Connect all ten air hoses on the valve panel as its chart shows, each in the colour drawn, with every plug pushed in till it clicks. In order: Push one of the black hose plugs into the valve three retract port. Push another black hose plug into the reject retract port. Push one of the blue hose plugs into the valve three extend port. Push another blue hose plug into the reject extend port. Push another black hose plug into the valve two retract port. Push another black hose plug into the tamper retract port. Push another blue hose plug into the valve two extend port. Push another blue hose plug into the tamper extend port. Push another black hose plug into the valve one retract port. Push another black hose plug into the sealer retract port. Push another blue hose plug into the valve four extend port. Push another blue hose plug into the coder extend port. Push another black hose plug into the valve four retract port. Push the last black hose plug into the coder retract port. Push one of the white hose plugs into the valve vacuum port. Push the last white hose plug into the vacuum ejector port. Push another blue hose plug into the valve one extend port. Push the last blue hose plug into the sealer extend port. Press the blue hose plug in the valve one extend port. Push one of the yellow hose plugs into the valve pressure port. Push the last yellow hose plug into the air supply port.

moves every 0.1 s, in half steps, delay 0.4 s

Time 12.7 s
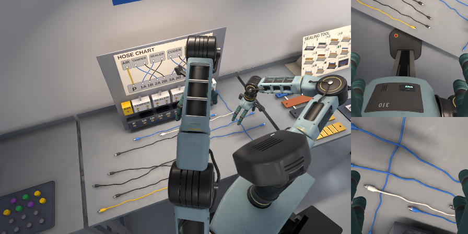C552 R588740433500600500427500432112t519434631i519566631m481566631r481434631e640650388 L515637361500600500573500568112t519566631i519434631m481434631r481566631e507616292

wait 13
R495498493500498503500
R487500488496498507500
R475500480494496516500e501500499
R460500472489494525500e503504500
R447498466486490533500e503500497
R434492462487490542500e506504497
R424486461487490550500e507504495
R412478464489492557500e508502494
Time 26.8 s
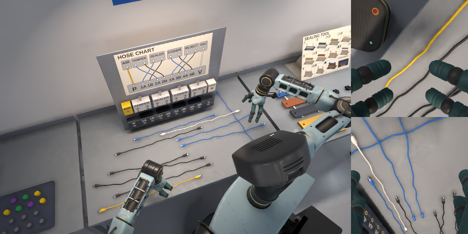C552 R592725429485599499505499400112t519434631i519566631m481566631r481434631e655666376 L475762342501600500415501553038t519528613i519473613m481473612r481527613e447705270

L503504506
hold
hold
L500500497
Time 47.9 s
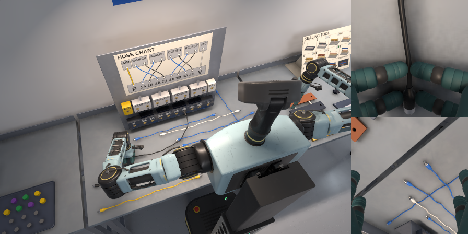C552 R651725450486599505463500407112t519434631i519566631m481566631r481434631e685666375 L429783392502600501507500400001t519508609i519491609m481486608r481514608e440695324

Li500513490r500488492
hold
Lm500511493
hold
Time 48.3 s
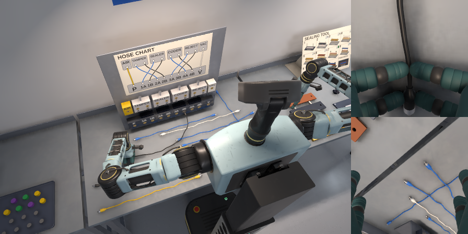C552 R651725450486599505463500407112t519434631i519566631m481566631r481434631e685666375 L429784392502600501507500400000t519507608i519492608m481488607r481512607e440695324

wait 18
L501482499
L504460501
L519432509500506500500m500511492
L542416516500514500500
L581416533500526500500
L614424546499538501500
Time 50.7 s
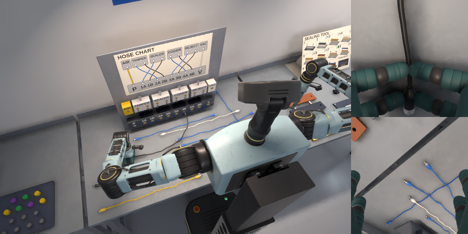C552 R651725450486599505463500407112t519434631i519566631m481566631r481434631e685666375 L429783392502600500507500400000t519507608i519492608m481488608r481512607e440695324

L636436558499544501500
L643440562500548500500e509552556
L646440562500548500500e514558572
L648440560500548500500e519560587
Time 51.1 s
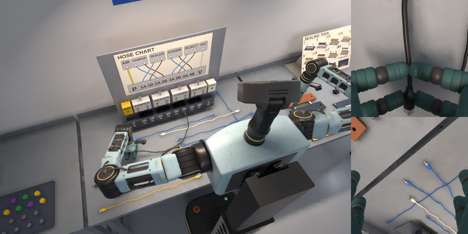C552 R651725450486599505463500407112t519434631i519566631m481566631r481434631e685666375 L434772394502600501501501400000t519507608i519492608m481488608r481512607e439690323

L648440560501548501500
L648440560501548501500i500512491
L648440563501548501500
L648440563501550501500e554530632
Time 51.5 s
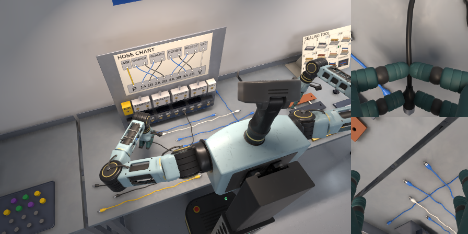C552 R651725450486599505463500407112t519434631i519566631m481566631r481434631e685666375 L459761405501600500473500404000t519507608i519492608m481488608r481512607e440697330

L648440563500550500500e553494639
L648440560500548500500e554464640
L646440559501548499500e555436639
L646440559503548500500e569434632
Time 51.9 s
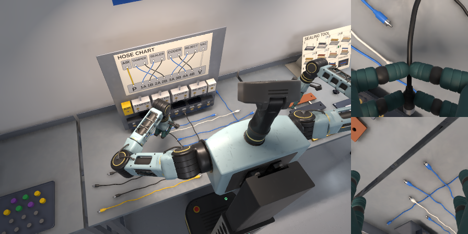C552 R651725450486599505463500407112t519434631i519566631m481566631r481434631e685666375 L483752416500600500449500414000t519507608i519492608m481488608r481512607e445707347

L645440560503548500500e582428625
L645440560503548500500e598436612
L643440562501548499500
L638444562503546497500
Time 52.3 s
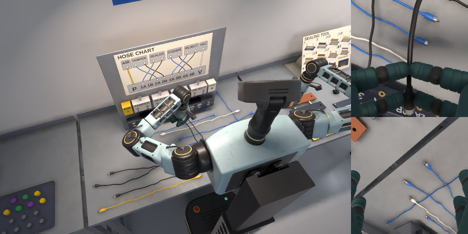C552 R651726450486599505463500407112t519434631i519566631m481566631r481434631e685666375 L503743425499600500430499429000t519506608i519493608m481488608r481512607e453704369

L608462571503538497500
L571484580503528497500
L530504578503516497500
L502516566
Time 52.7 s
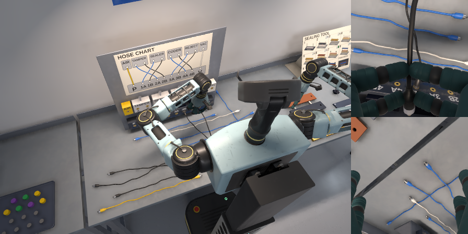C552 R651725450486599505463500407112t519434631i519566631m481566631r481434631e685666375 L529733437498600501412499453000t519506608i519493608m481488608r481512607e468693389

L491514543
hold
hold
hold
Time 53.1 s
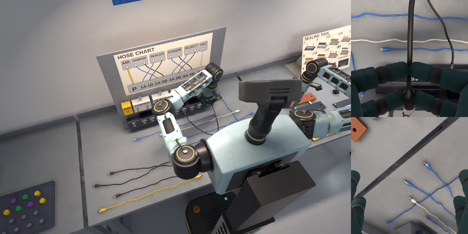C552 R651726450486599505463500407112t519434631i519566631m481566631r481434631e685666375 L541730449499600501406499467000t519506608i519493608m481488608r481512607e484688398

hold
hold
hold
hold
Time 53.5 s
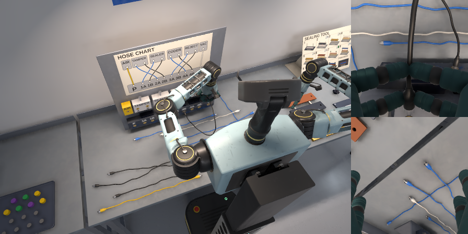C552 R651725450486599505463500407112t519434631i519566631m481566631r481434631e685666375 L540732453500600502405500467000t519506608i519493608m481488608r481512607e486688399

L497498497
hold
L497498497
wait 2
L497500503
L496500507
L494500516
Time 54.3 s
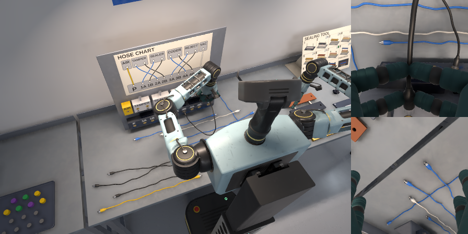C552 R651726450486599505463500407112t519434631i519566631m481566631r481434631e685666375 L540732453500600502406500467000t519506608i519493608m481488608r481512607e486688398

L491500519
L491498519
L491498519
L491498519
